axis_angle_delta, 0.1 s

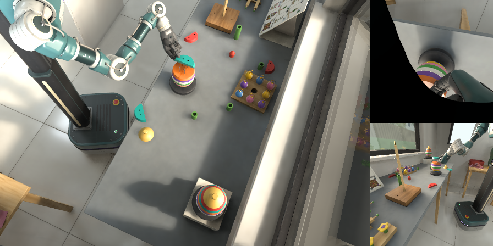R 543 -51 978, 51 -86 -3, 0 3 -100, 8, tips 14 33 124, 23 57 126, 7 57 125, -10 43 56, -22 42 51. Base. Camera 471 -813 2061, 7 37 -93, 100 -8 4

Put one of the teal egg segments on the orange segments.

position: 0.0 0.0 -0.1; gripper: 0.0; thumb: 0.2 2.1 -0.8; index: -0.2 -1.1 -0.5; middle: -0.2 -1.1 -0.5; ring: 0.0 -0.1 0.0; little: 0.0 0.0 0.0
base: 0.0 0.0 0.0
